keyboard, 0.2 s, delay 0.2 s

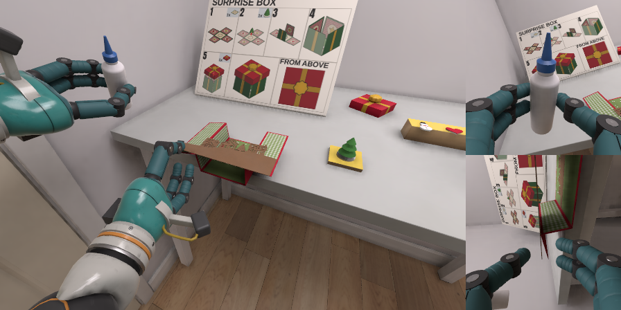R -90 215 261, 16 5 99, 0 100 -5, 30, tips 0 -24 146, 12 23 147, -12 23 146. L -186 102 314, 42 9 90, 84 34 -42, 25, tips 0 22 145, 12 -20 147, -12 -21 146. Base. Head 0 38. Camera 252, 0 62 79, 100 0 0

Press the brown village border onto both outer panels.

R> d1 w3 L> x15
